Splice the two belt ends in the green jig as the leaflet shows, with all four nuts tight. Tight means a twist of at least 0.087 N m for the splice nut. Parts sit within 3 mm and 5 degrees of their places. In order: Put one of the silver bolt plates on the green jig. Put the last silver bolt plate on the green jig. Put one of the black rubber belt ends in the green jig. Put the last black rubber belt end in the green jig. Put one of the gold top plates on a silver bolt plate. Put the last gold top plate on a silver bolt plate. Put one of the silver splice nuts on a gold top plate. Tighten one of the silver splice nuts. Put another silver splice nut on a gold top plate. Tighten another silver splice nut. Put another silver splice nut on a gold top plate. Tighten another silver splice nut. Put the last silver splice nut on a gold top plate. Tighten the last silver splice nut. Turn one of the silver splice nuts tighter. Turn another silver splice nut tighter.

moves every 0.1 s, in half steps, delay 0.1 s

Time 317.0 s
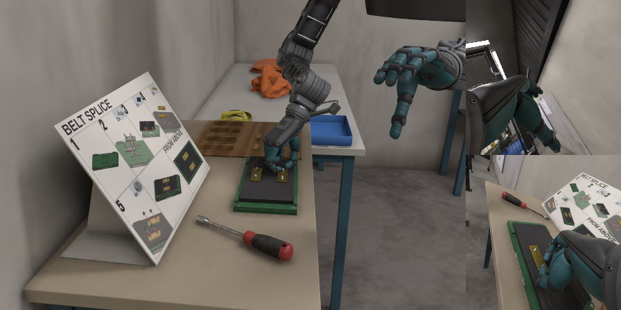C523 R523613489498600492425493434004t517533606i518561608m506544568r490541561e544561600 L552544399445557439539582542096t515512623i521394624m504394625r487393622e679547436

R498498500502386508500m500500502
R500498498501398506500m500500502r500500502
R498498498499412506500e407412482
R498498500499422504500m500500502
R498498500501428504500m500500502
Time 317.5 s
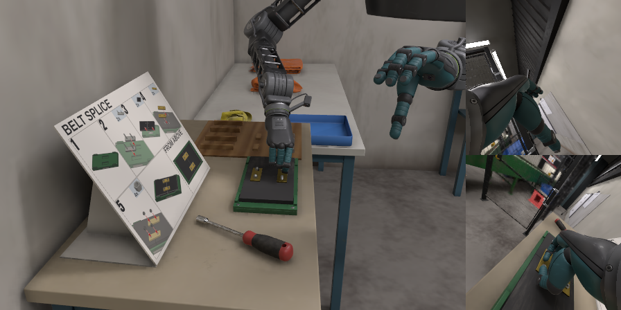C523 R524612488497599490504491401005t517533606i518561608m506544572r490540566e519541604 L552544399445557439539582542096t515512623i521394624m504394625r487393622e679547436

R498498500501430504500m500500502
R500500498501430506500m500500502
R500500498501428506500
R502500498501418506500
R502498498501408506500
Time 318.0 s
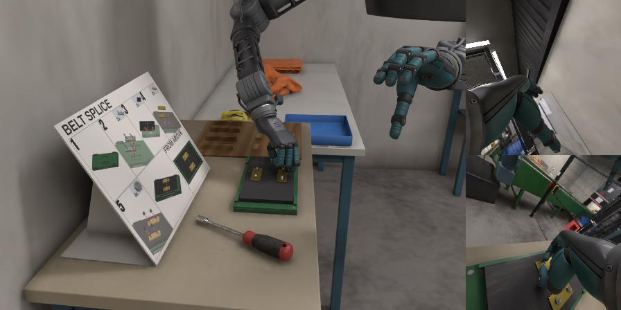C523 R524612488497599490556494417004t517533606i518561608m506543574r490540566e508529593 L552544399445557439539582542096t515512623i521394624m504394625r487393622e679547436

R502498498502398508500
R502498500502390510500e503496402
R502500500502384510500
R502500502502382512500
R502502502504382511500e517480393
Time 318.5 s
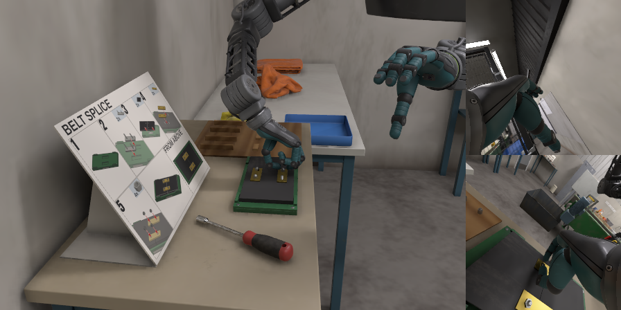C523 R525612488498599489600501491004t517533606i518561608m506543574r490540566e509529573 L552544399445557439539582542096t515512623i521394624m504394625r487393622e679547436

R500504502504384511500
R496502501504414509500
R498502500501458506500
hold
hold
